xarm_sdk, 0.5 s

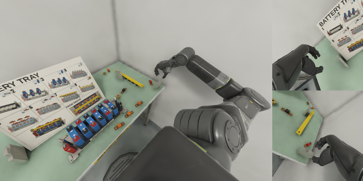R 341 -545 127, 2 -21 -98, 100 5 1, 34, tips 15 22 125, 23 71 125, 6 71 125, -10 40 66, -22 39 60. L 454 339 217, 0 0 -100, -100 0 0, 36, tips 15 -21 124, 24 -72 125, 6 -72 126, -10 -40 66, -21 -39 59. Base. Head -42 45. Camera 82 -55 531, 48 -47 -74, -67 -74 4
right.set_servo_cartesian([340.7, -544.9, 127.0, 179.7, 12.2, 92.9])
right.set_gripper_position(303)
right.move_thumb(15.1, 22.2, 124.5)
right.move_index(23.3, 71.4, 125.4)
right.move_middle(6.2, 71.5, 125.1)
right.move_ring(-9.8, 40.2, 65.9)
right.move_little(-21.5, 39.1, 59.7)
left.set_servo_cartesian([453.9, 339.4, 216.9, 179.9, 0.1, -90.2])
left.set_gripper_position(318)
left.move_thumb(14.8, -21.1, 124.2)
left.move_index(23.8, -72.3, 125.1)
left.move_middle(6.0, -71.9, 125.7)
left.move_ring(-9.7, -39.9, 65.9)
left.move_little(-21.2, -38.8, 59.3)
base.move(0.0, 0.0, 0.0)
head.move(-41.9, 45.1)

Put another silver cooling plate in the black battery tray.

right.set_servo_cartesian([342.6, -545.9, 91.7, 179.7, 12.2, 92.9])
right.set_gripper_position(251)
right.move_thumb(15.1, 26.7, 124.5)
right.move_index(23.3, 67.4, 125.4)
right.move_middle(6.1, 68.0, 125.1)
right.move_ring(-9.8, 40.2, 66.0)
right.move_little(-21.4, 39.1, 59.7)
left.set_servo_cartesian([454.0, 339.5, 216.8, 179.9, 0.1, -90.2])
left.move_thumb(14.9, -21.5, 124.3)
left.move_index(23.9, -71.8, 125.9)
left.move_middle(6.0, -72.0, 125.7)
left.move_ring(-9.8, -39.9, 65.5)
left.move_little(-20.6, -38.9, 58.9)
head.move(-41.8, 45.1)
